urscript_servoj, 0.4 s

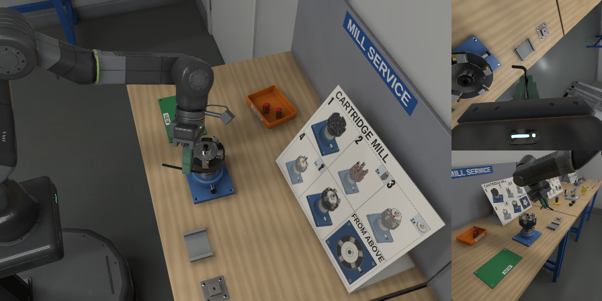R joints -1 36 73 -26 88 36, 552 -149 194, -25 -45 -86, -44 -74 51, 5. Torso joints 424. Camera 462 -712 1025, 19 56 -80, 95 -32 0
servoj([-0.0173, 0.6243, 1.2743, -0.4578, 1.5381, 0.6326])
rq_move(243)
set_torso([0.424])

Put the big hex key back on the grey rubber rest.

servoj([0.3216, 0.5623, 1.3240, -0.0444, 1.2807, 0.7097])
rq_move(255)
